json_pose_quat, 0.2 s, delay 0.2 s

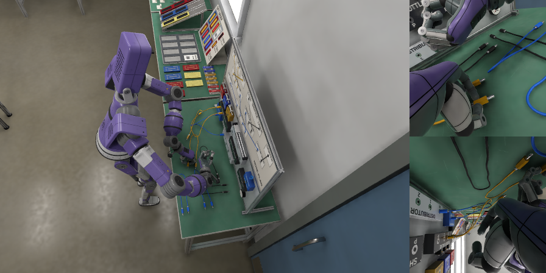R 457 -150 146, 52 76 39, -32 60 -73, 6, tips 18 32 106, 18 62 107, 6 44 74, -10 41 66. L 319 -160 3, 1 -21 -98, -97 22 -6, 1, tips 18 -34 106, 19 -57 107, 7 -44 66, -10 -41 59. Base. Camera 153 -886 1576, 17 50 -85, 98 -19 8
{"right": {"position": [0.457, -0.150, 0.146], "rotation": [0.834, -0.446, 0.323, 0.019], "gripper": 0.006, "thumb": [0.018, 0.032, 0.106], "index": [0.018, 0.062, 0.107], "middle": [0.006, 0.044, 0.074], "ring": [-0.010, 0.041, 0.066]}, "left": {"position": [0.319, -0.160, 0.003], "rotation": [0.064, 0.617, -0.779, 0.087], "gripper": 0.001, "thumb": [0.018, -0.034, 0.106], "index": [0.019, -0.057, 0.107], "middle": [0.007, -0.044, 0.066], "ring": [-0.010, -0.041, 0.059]}, "base": [0.000, 0.000, 0.000]}

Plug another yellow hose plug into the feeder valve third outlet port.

{"right": {"gripper": 0.007, "thumb": [0.017, 0.031, 0.107], "index": [0.018, 0.063, 0.108], "middle": [0.006, 0.044, 0.075]}, "left": {"position": [0.320, -0.160, 0.020], "gripper": 0.000, "thumb": [0.019, -0.039, 0.104], "index": [0.020, -0.052, 0.105], "middle": [0.007, -0.044, 0.065], "ring": [-0.010, -0.042, 0.058]}}
